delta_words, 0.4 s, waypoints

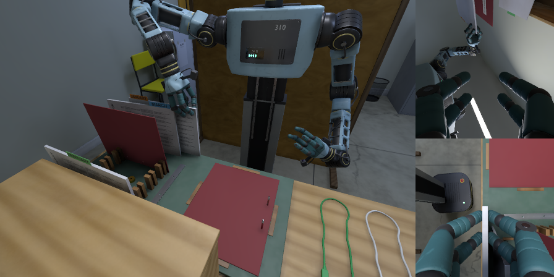R -83 317 622, 31 94 -14, -41 0 -91, 0, tips 19 -7 130, 19 9 131, -19 9 131, -19 -8 130. L 306 421 587, -83 -55 -4, 7 -2 -100, 40, tips 19 28 131, 19 -28 131, -19 -28 131, -19 28 131. Base. Camera 519, -3 57 82, 100 5 0

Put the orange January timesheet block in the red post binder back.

R right 10 up 16 near 1 tipaway 0t500526483i500461469m500461469r500537470 L left 21 up 6 away 3 cw 1 tipleft 3 open 1t500500500i500501500m500501500r500500500 B500500500
